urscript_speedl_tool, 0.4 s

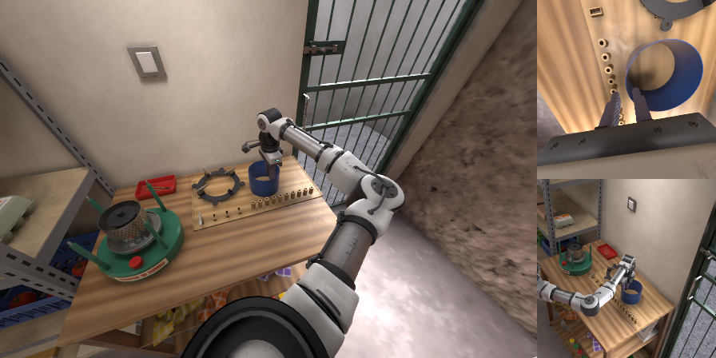R 6 473 536, 1 100 1, -39 0 92, 23. Base. Camera 614, 0 68 73, 100 0 0

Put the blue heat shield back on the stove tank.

speedl(in_tool([0.000, 0.000, 0.019, 0.00, 0.00, 0.00]), a=5)
rq_move(202)
set_base([0.000, 0.000, 0.000])
